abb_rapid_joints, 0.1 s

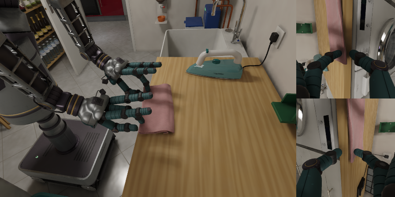R joints 13 58 -4 126 -11 -62 -16, 748 -197 914, 84 12 -54, 54 -2 84, 39, tips 0 -27 232, 37 163 208, 0 41 235, -37 163 208. L joints -34 75 -34 124 -4 -66 25, 744 25 915, 81 -23 -53, -54 0 -84, 24, tips 0 27 232, 37 -164 207, 0 -25 235, -37 -161 210. Torso joints 219. Camera 934 -614 1489, -19 70 -69, 98 17 -9
T_ROB_R: MoveAbsJ [12.7,58.5,-4.0,125.7,-11.4,-62.0,-15.7], vmax, fine, tool0;
T_ROB_R: g_MoveTo 39.4;
T_ROB_R: Set_thumb [0.0,-27.0,231.5];
T_ROB_R: Set_index [36.8,162.9,208.0];
T_ROB_R: Set_middle [0.0,40.7,234.8];
T_ROB_R: Set_ring [-36.8,163.0,207.9];
T_ROB_L: MoveAbsJ [-33.9,74.6,-34.2,124.3,-4.2,-66.0,24.6], vmax, fine, tool0;
T_ROB_L: g_MoveTo 23.6;
T_ROB_L: Set_thumb [0.0,26.9,231.9];
T_ROB_L: Set_index [36.8,-164.4,206.5];
T_ROB_L: Set_middle [0.0,-25.0,235.3];
T_ROB_L: Set_ring [-36.8,-160.9,209.7];
Set_torso [219.3];

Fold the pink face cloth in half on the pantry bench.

T_ROB_R: MoveAbsJ [12.8,58.8,-4.0,125.5,-11.8,-62.5,-15.7], vmax, fine, tool0;
T_ROB_R: g_MoveTo 37.4;
T_ROB_R: Set_index [36.9,163.9,207.0];
T_ROB_R: Set_middle [0.0,39.7,234.8];
T_ROB_R: Set_ring [-36.9,164.0,206.9];
T_ROB_L: MoveAbsJ [-33.8,75.2,-34.1,124.1,-3.7,-66.8,24.3], vmax, fine, tool0;
T_ROB_L: g_MoveTo 16.3;
T_ROB_L: Set_thumb [0.0,25.9,231.9];
T_ROB_L: Set_index [36.9,-162.4,207.5];
T_ROB_L: Set_middle [0.0,-23.0,234.3];
T_ROB_L: Set_ring [-36.9,-162.9,207.7];
